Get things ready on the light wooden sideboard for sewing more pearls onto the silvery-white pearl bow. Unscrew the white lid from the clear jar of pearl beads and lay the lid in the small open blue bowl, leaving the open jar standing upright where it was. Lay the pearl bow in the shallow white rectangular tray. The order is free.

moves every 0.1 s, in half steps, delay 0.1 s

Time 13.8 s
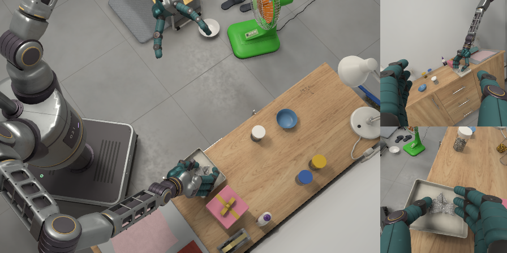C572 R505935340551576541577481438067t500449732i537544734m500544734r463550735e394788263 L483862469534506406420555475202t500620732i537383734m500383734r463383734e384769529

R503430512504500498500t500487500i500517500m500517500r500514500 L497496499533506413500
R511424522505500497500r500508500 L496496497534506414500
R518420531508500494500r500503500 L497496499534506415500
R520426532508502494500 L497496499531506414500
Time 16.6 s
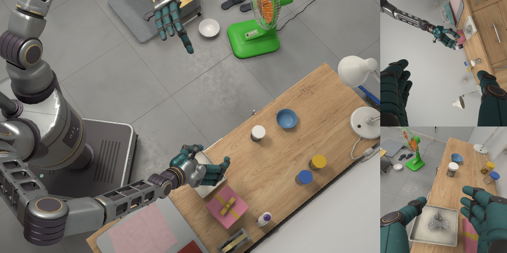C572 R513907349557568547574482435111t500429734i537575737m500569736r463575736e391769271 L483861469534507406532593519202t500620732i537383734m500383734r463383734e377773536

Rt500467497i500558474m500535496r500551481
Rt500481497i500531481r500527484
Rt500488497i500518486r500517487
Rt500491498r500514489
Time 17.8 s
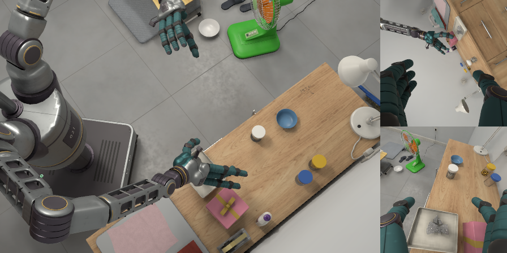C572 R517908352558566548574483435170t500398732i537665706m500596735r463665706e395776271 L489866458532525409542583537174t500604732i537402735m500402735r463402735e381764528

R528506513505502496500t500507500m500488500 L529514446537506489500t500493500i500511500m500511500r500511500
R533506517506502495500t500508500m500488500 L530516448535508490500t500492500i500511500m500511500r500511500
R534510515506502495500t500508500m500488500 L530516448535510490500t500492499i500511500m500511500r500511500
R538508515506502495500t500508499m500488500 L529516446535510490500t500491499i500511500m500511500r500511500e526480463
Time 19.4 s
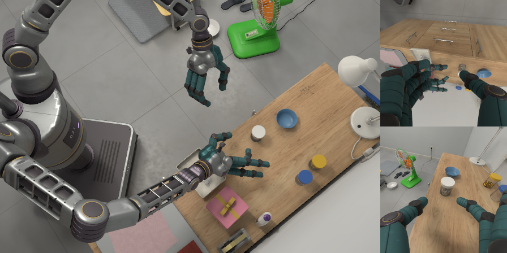C572 R546924368566550556570486430086t500438732i537664707m500552735r463665706e411812275 L516886416516586452580518558085t500562732i537449735m500449735r463449735e410751484

R517510507503502496500t500503500i500499500m500499500r500499500 L529522446533520499500t500499500i500501500m500501500r500501500
R512510507503502496500t500505500i500501499m500502500r500501499 L528524444533520499500t500499500
R514506506t500504500i500504496 L529522446531520500500t500493500i500503500m500503500r500503500
R510508506502502499500i500504496 L529526446530522501500t500497500i500499500m500499500r500499500
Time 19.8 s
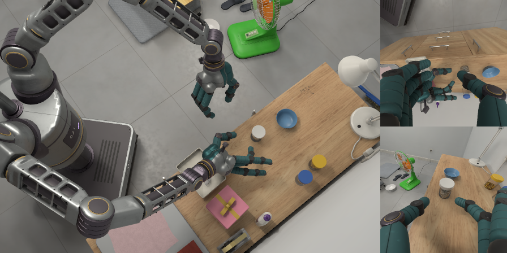C572 R551927370567547557569486429078t500443732i537659712m500550734r463664706e413819279 L524892403508596472589506545078t500556732i537450735m500450735r463450735e424757459

R508504507t500502500i500506494 L530526448530522501500m500499500r500499500
R507504505501502497500i500504496 L526526449528520502500
R505504506i500504496 L521522456523518502500
R504504505i500504496 L516520465519516502500
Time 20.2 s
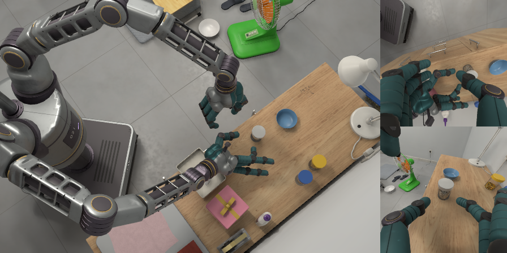C572 R553929372568546557569486429078t500445732i537657713m500551734r463665706e414821280 L530897394502599488595502532075t500553732i537450735m500450735r463450735e431766443

Ri500508493 L515516475516512501500
R497496504 L508512480511508499500
R495494503502500499500 L502506490505504497500
Ri500506494 L497500499
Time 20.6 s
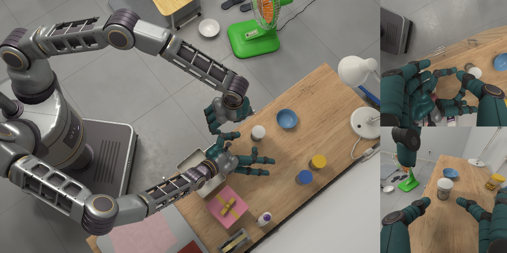C572 R554930372568546557569486429078t500445732i537660711m500551734r463665706e415823281 L534901388499600500598501522075t500553732i537449735m500450735r463450735e435777429

R496496502i500505495
Ri500505495
Ri500504496 L496498502500500500500
hold
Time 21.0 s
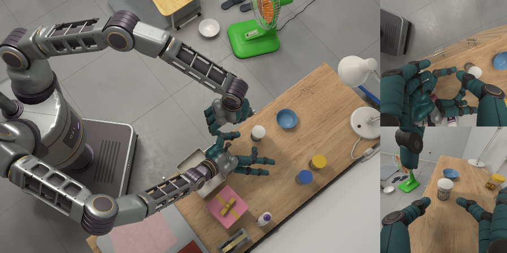C572 R554930372568545557569487429078t500445732i537660711m500551734r463665706e415823281 L534901388500600500598500522075t500553732i537449735m500450735r463450735e435776429

R495496504 L498496501
Ri500504496
R497496504i500504496
Ri500504496
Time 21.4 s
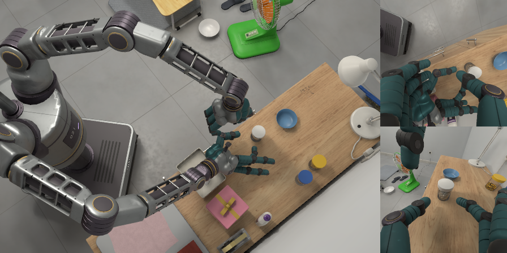C572 R554930372568545557569487429078t500445732i537658712m500551734r463665706e415823281 L534901388500600500598500522075t500553732i537449735m500450735r463450735e435776429

Ri500504496
Ri500504496
R504506507501500497500i500508493 L496500502
R514520515504500494500 L497506504
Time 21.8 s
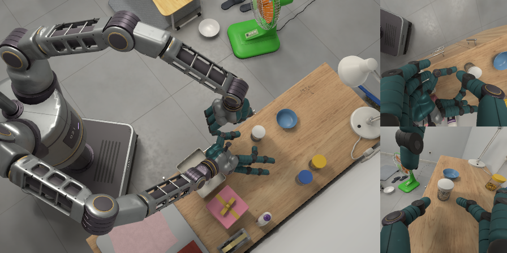C572 R555930372568545557569487429078t500445732i537655714m500551734r463665706e415823281 L534901388500600500598500522075t500553732i537449735m500450735r463450735e435776429

R523536524508500489500 L500512504
R531544527509502487500i500506494 L500514504
R535540527509504487500 L499512503
R538530528506504490500 L497508504
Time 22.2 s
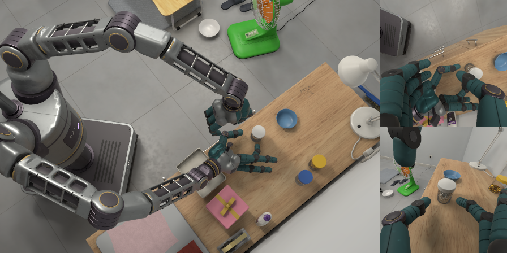C572 R561938378571537560569486429078t500445732i537661710m500551734r463665706e418839289 L534904388500600500598500522075t500553732i537449735m500450735r463450735e436778429

R533516526504504494500i500506494 L497504504
R525506524i500506494 L497504504
R521500516499504498500 L497506504
R517498516 L498506501
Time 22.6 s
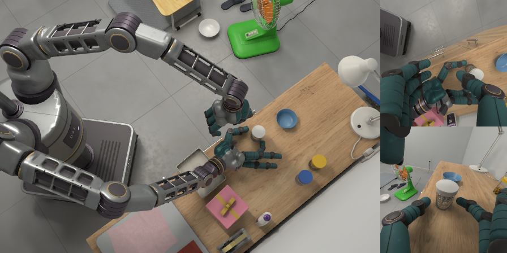C572 R567941382572533561568485428078t500445732i537659711m500551734r463665706e421844297 L534906388500600500598500522075t500553732i537449735m500450735r463450735e436779429

R512498510 L498504501
hold
hold
hold
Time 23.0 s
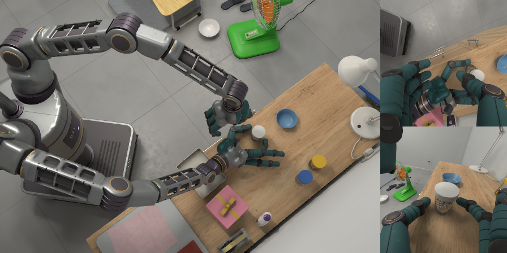C572 R570942385572533560567485428078t500445732i537659711m500551734r463665706e422845301 L534907389500600500598500522075t500553732i537449735m500450735r463450735e437780429

hold
hold
L498498501
R496496497 L497498504
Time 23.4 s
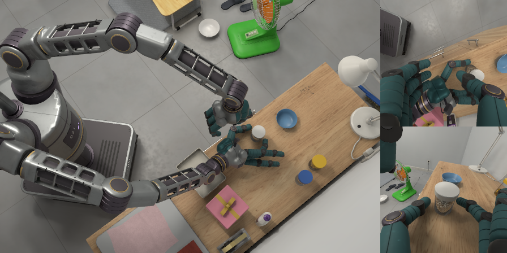C572 R570942385573533560567485427078t500445732i537659711m500551734r463665706e422846300 L534907389500600500598500522075t500553732i537449735m500450735r463450735e437780429

hold
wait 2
Rt500504500i500505495m500497500
Rt500509500m500491500 L498496501
Rt500512500m500489500
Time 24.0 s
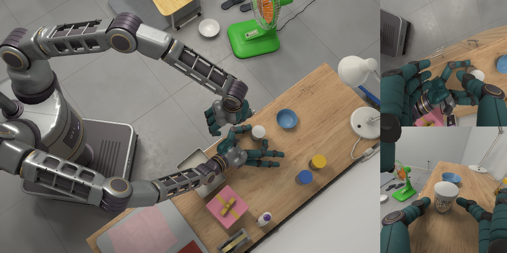C572 R570942384573533560567485427077t500446732i537659711m500551734r463665706e422846300 L534908389500600500598500522075t500553732i537449735m500450735r463450735e437780429

Rt500512500m500489500
Rt500512500m500489500
Rt500502499i500506495m500496499r500498501
Rt500508497i500502498m500484495r500492507
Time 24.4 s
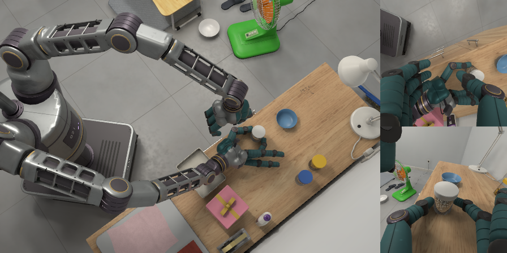C572 R570942384573533560567485427054t500458732i537658712m500540735r463665706e422846300 L534908389500600500598500522075t500553732i537449735m500450735r463450735e437780429

Rt500517494i500497502m500471490r500490508
Rt500522493i500491507m500467488r500490508
Ri500491507r500490508
R493494499t500524493i500494504m500466489r500490507 L499496498
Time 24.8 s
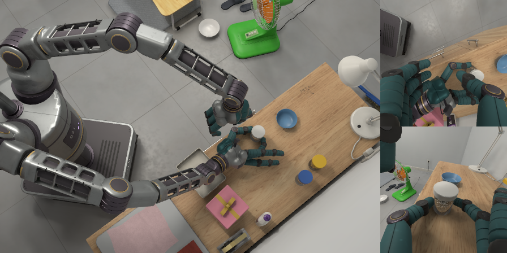C572 R570942384573533560567485427051t500458731i537651718m500537733r463655714e422846300 L534908389500600500598500522075t500553732i537449735m500450735r463450735e437780429

R486488498i500497502r500489507 L505496491
R474482493i500499501r500489507 L507498483
R458484487i500502499r500489507 L512500479
R444488481m500466488r500489506 L515500477
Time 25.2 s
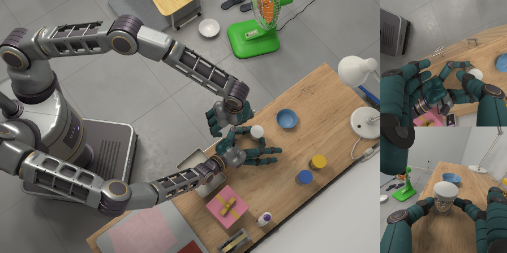C572 R568940384573533560567485427051t500459731i537640725m500538734r463642723e420845296 L536908387500600500598500522075t500553732i537449735m500450735r463450735e438782428

R430494479r500489506 L515498477
R425496479r500491505e460510435 L514500478
R426496480i500500499r500492504e464508444 L511500481
R435496485e470502457 L510498484
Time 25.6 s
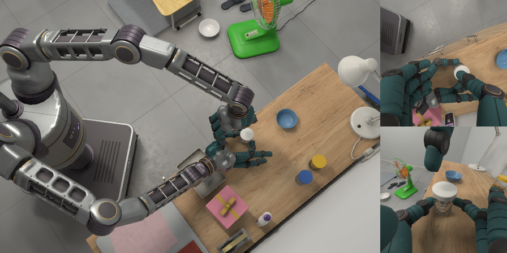C572 R555939379573534559566484427050t500459731i537641725m500537734r463629730e411848279 L539908382499600500598501522075t500553732i537449735m500450735r463450735e439789423

R446498490e480498472 L507498488
R460494495e487494482 L507498488
R467494496e495492489 L505500488
R474496497 L505500491
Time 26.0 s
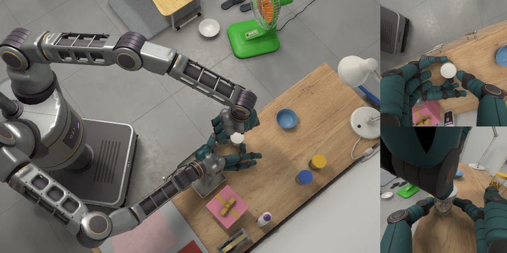C572 R544939376573533560566485427050t500459731i537634729m500537734r463625732e404849270 L542908379499600500598501522075t500553732i537449735m500450735r463450735e440794419

R484494503
L498496501
hold
hold
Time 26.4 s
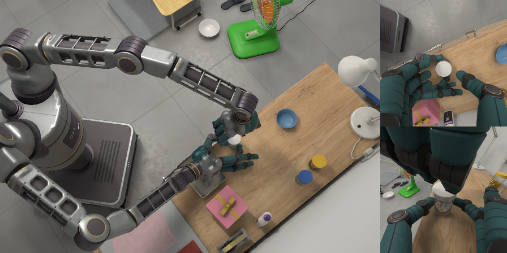C572 R541939375573533560567485427050t500459731i537634729m500537734r463625732e403847268 L543909377500600500598500522075t500553732i537449735m500450735r463450735e441797418

L496496502
R496494502
R495494504
L495496504
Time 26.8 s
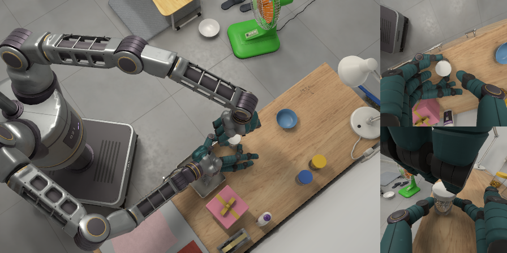C572 R541939376573533560567485427050t500459731i537634729m500537734r463625732e403847268 L543909377500600500598500522075t500553732i537449735m500450735r463450735e440797418

hold
R497494504
hold
hold
L495510498
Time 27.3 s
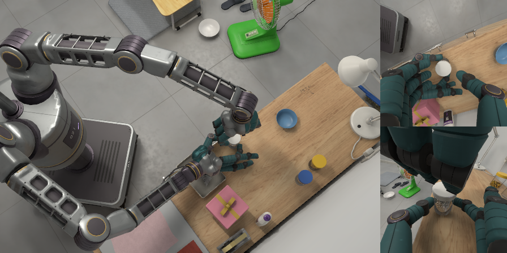C572 R541939376573533560567485427050t500459731i537634729m500537734r463625732e403847268 L543909378500600500598500522075t500553732i537449735m500450735r463450735e440796418

L495528494
L495542494
L498544496
L497538499
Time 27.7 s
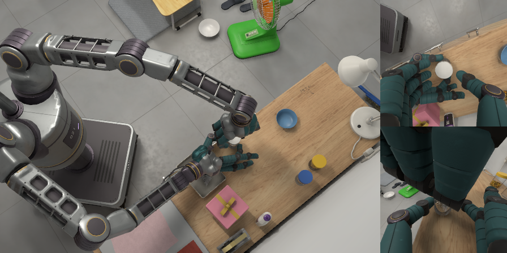C572 R541939376573533560567485427050t500459731i537634729m500537734r463625732e403847268 L543917376499600500598501522075t500553732i537449735m500450735r463450735e441802416

L496528502
L496520502
L496516502
L496508502
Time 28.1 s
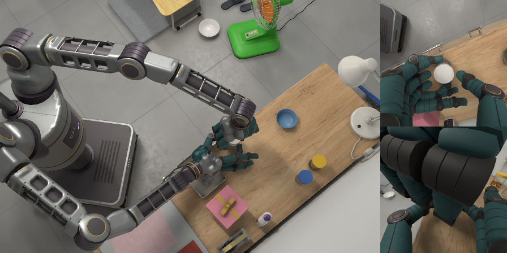C572 R541939376573533560567485427050t500459731i537634729m500537734r463625732e403847268 L543922376499600500598500522075t500553732i537449735m500450735r463450735e442805416

hold
hold
hold
hold
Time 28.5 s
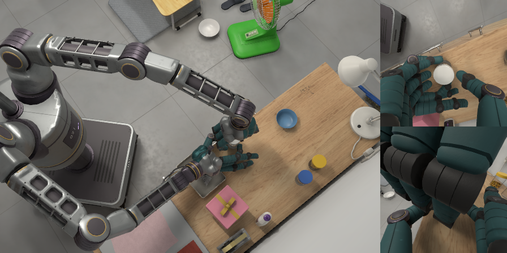C572 R541939376573533560567485427050t500459731i537634729m500537734r463625732e403847268 L543923376500600500598500522075t500553732i537449735m500450735r463450735e442806416

Lt500496500i500504500m500504500r500504500
Lt500491500i500509500m500510500r500510500
Lt500488500i500512500m500512500r500512500
Lt500488500i500512500m500512500r500512500
Lt500501500i500512500m500499500r500512500
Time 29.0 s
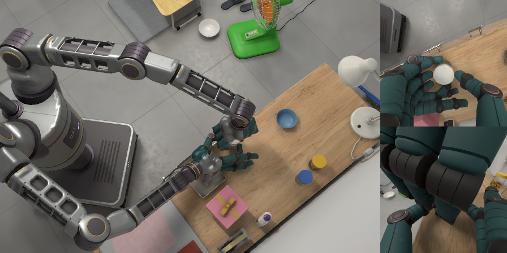C572 R541939376573533560567485427050t500459731i537634729m500537734r463625732e403847268 L543923376500600500598500522062t500547732i537457735m500457735r463458735e442806416

Li500512500m500500499r500512500
Lt500497499i500499500m500504499r500500499
Lt500486497i500501499m500509498r500501499
Lt500477494i500504497m500513497r500503497
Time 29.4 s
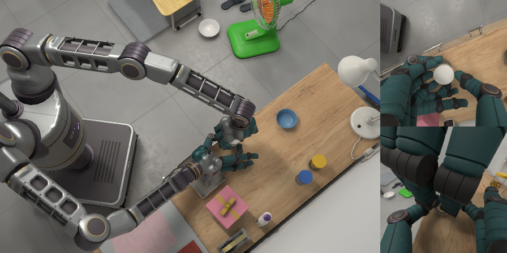C572 R541939376573533560567485427050t500459731i537634729m500537734r463625732e403847268 L543923376500600500598500522062t500547732i537468735m500457735r463469734e442805416

Lt500473492i500509496m500516496r500508497
Lt500477493i500507498m500518496
Lt500478494i500505499m500522495r500505499
Lt500479494m500523495
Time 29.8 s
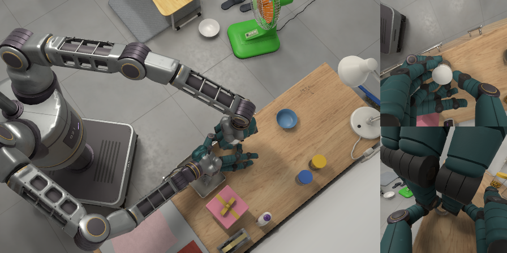C572 R541938376573533561567485428050t500459731i537634729m500537734r463625732e403847268 L543923376500600500598500522058t500540731i537473732m500453735r463473732e442806416

hold
R499496503500502500500
hold
hold
L495496503500486500500
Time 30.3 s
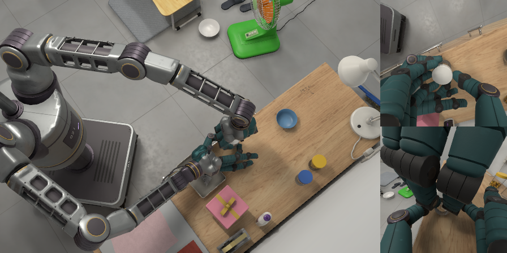C572 R541939376573533560567485427050t500459731i537634729m500537734r463625732e403847268 L543923376500600500598500522058t500540731i537473732m500454735r463474732e442806416

L495496503500470500500
L495494503500452500500
L494494505500438500500
L494496505500418500500
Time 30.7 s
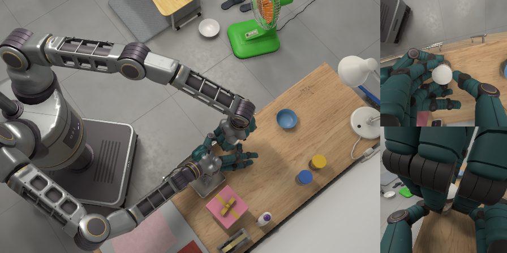C572 R540939376572533561568485428050t500461730i537634729m500539735r463625732e403847268 L543923376500600500589499545059t500540731i537473732m500453736r463474732e442805416

L494496505500402500500
L492496506500396500500
L493496508501398502500
L492494506501400502500
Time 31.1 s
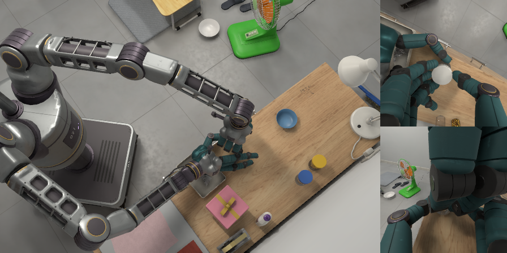C572 R541938376573532561567485427050t500460731i537634729m500538734r463625732e403847268 L542923377500600500529500596058t500540731i537472733m500453736r463474732e441802414

L491496504501400502500
L491494504503400501500
L491494504503400501500
L493494504504400503500
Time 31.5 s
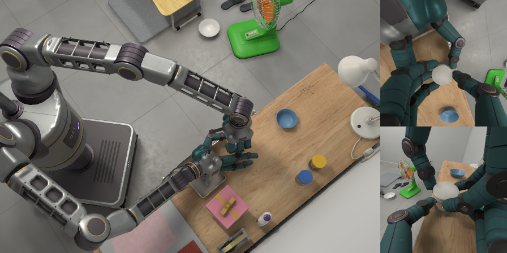C572 R541938377573532561567486427050t500460731i537634729m500538734r463625732e403847268 L542923376501600498455502589058t500540731i537472733m500453735r463475731e440799412

L491496504504400503500e500530469
L492498502504400505500e495534467
L491496500504400505500
L490496498504402505500
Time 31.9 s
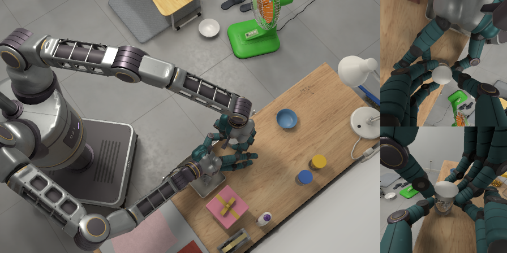C572 R540938376573533561567487427050t500460731i537634729m500538734r463625732e403847268 L542923376502600499406502533058t500540731i537473732m500453735r463474732e438797407

L490498498503402505500
L490496498503402505500
L490496498502400504500
L491496495502400504500t500481494i500504499m500525495
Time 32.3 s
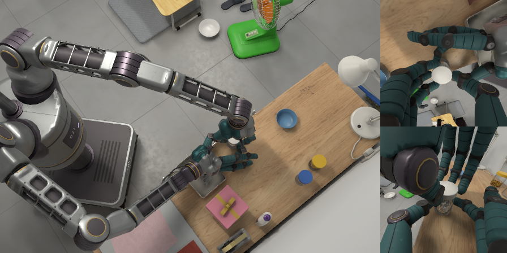C572 R540939376573533560567486427050t500460731i537634729m500538734r463625732e403847268 L542923376502600500405501468058t500539731i537473732m500453735r463474732e437798404

L494496496500402504500
L495498498500402504500
L496498500499402503500
L496496500501402502500
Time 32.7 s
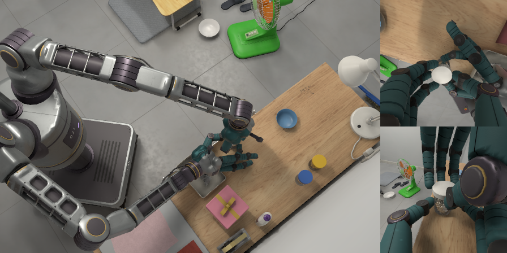C572 R540939376573533560567485427050t500459731i537634729m500538734r463625732e403847268 L542923375501600500461500408058t500539731i537473732m500453735r463474732e437801400

L496496500501400502500
L497496499500400500500
L496498502500404500500
L497496504500416500500
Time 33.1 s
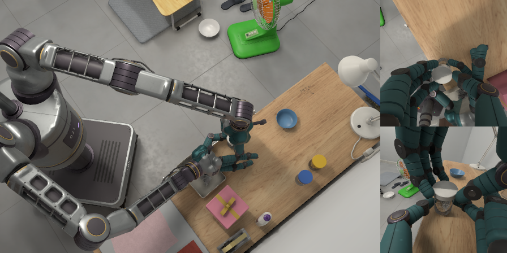C572 R541939376573533560567485427050t500459731i537634729m500537734r463625732e403847268 L543922375501600500535500406058t500539731i537473732m500453736r463474732e436803398

L497496504500434500500
L497494504500464500500
L495490504500490500500
L495486504
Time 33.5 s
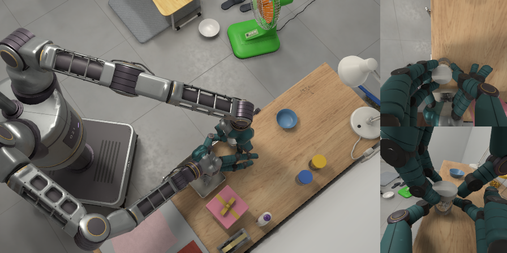C572 R541939376573533560567485427050t500459731i537634729m500537734r463625732e403847268 L543922375500600500563500422058t500539731i537473732m500453736r463474732e436804397

L495484503500502500500
L495486503
hold
hold
